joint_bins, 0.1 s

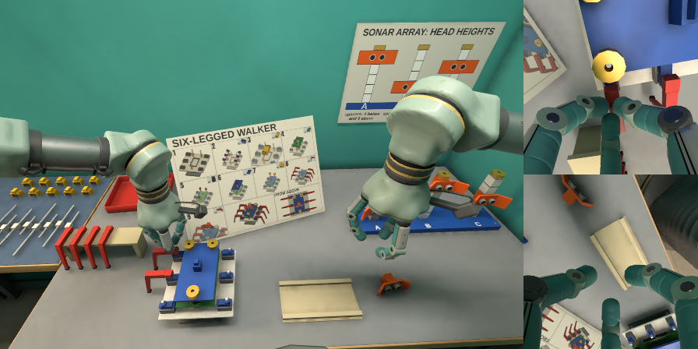R joints 101 65 -84 133 -118 121 98, 348 -288 225, 0 0 -100, -34 94 0, 31, tips 0 -23 147, 20 11 147, -20 12 147. L joints 107 19 -124 92 -94 75 -128, 520 101 109, -1 2 -100, -99 -15 1, 5, tips 0 11 146, 9 -5 147, -9 -5 147. Torso joints 355. Base. Head -13 38. Camera 110 -21 602, 76 -18 -62, -23 -97 0

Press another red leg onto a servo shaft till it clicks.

128 128 128 128 128 128 128 55 128 128 128 128 128 128 128 128 128 127 129 129 130 126 126 142 0 128 127 128 127 129 127 129 129 127 128 128 128 128 128 128
